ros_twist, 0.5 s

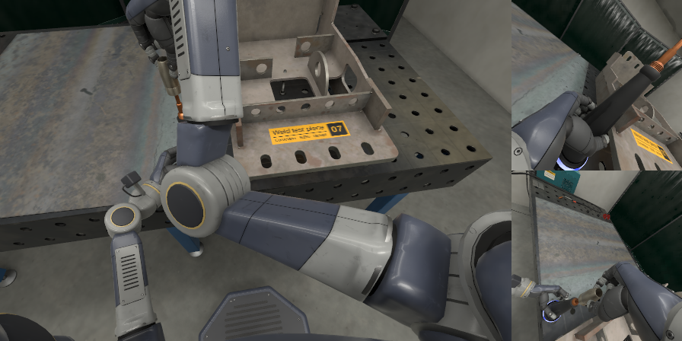R 502 88 403, 0 0 -100, 71 71 0, 10, tips 16 30 124, 16 65 125, 6 45 63, -10 43 56, -22 42 51. L 500 85 140, 33 -92 -22, -94 -34 0, 39, tips 17 -20 124, 21 -72 125, 4 -76 125, -12 -78 121, -27 -87 110. Head -9 56. Camera 104 -9 641, 55 -9 -83, -15 -99 0

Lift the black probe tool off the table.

right_twist: {linear: {x: 0.002, y: -0.001, z: -0.025}, angular: {x: 0.00, y: 0.00, z: 0.00}}
right_gripper: {position: 0.000}
right_thumb: {thumb_x: 0.000, thumb_y: 0.000, thumb_z: 0.000}
right_index: {index_x: 0.000, index_y: 0.000, index_z: 0.000}
right_middle: {middle_x: 0.000, middle_y: 0.000, middle_z: 0.000}
right_ring: {ring_x: 0.000, ring_y: 0.000, ring_z: 0.000}
right_little: {little_x: 0.000, little_y: 0.000, little_z: 0.000}
left_twist: {linear: {x: 0.000, y: 0.000, z: 0.000}, angular: {x: 0.00, y: 0.00, z: 0.00}}
left_gripper: {position: 0.024}
left_thumb: {thumb_x: 0.000, thumb_y: 0.000, thumb_z: 0.000}
left_index: {index_x: 0.000, index_y: 0.000, index_z: 0.000}
left_middle: {middle_x: 0.000, middle_y: 0.000, middle_z: 0.000}
left_ring: {ring_x: 0.000, ring_y: 0.000, ring_z: 0.000}
left_little: {little_x: 0.000, little_y: 0.000, little_z: 0.000}
head: {pan: 0.00, tilt: 0.00}
